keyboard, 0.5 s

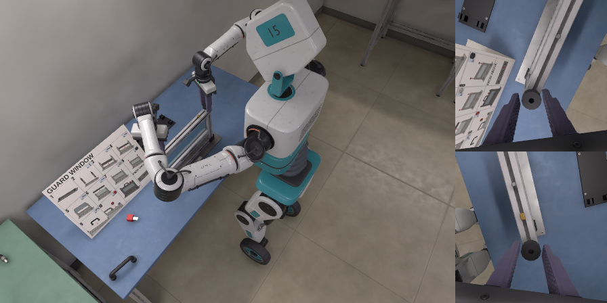R -110 1095 1023, 0 100 0, -53 0 85, 41. L -303 1094 754, 0 100 0, 100 0 -8, 41. Base. Camera 2116, -1 82 57, 100 1 0

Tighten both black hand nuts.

R> q57 L> q54
